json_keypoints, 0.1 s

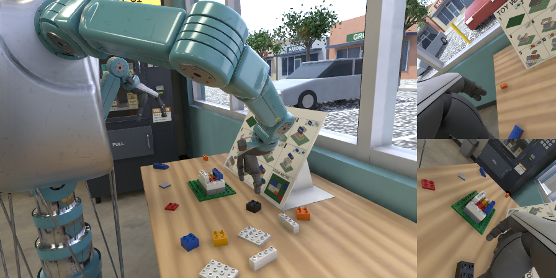R 408 -371 85, 0 1 -100, 40 92 0, 53, tips 16 1 124, 15 93 125, 6 44 74. L 396 104 243, 0 0 -100, -100 0 0, 96, tips 15 12 123, 21 -106 124, 4 -106 125. Base. Camera -122 -809 385, 65 73 -24, 74 -67 -7
{"right": {"points": [408.6, -371.7, 205.4, 393.7, -404.4, 85.2, 422.9, -337.7, 85.5], "thumb": [15.5, 0.6, 124.2], "index": [15.4, 93.3, 125.2], "middle": [6.1, 43.5, 73.9]}, "left": {"points": [396.2, 103.6, 362.6, 338.2, 103.6, 242.6, 454.2, 103.6, 242.6], "thumb": [15.2, 12.0, 123.1], "index": [21.2, -105.7, 124.2], "middle": [4.1, -106.2, 125.3]}, "base": [0.0, 0.0, 0.000]}

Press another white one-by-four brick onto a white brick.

{"right": {"points": [408.5, -421.4, 194.4, 394.5, -455.1, 74.3, 423.3, -387.8, 74.4], "thumb": [15.4, 0.8, 124.2], "middle": [6.1, 43.7, 73.6]}, "left": {"points": [396.4, 103.5, 362.6, 338.4, 103.5, 242.6, 454.4, 103.5, 242.6]}, "base": [0.1, 0.2, 0.000]}
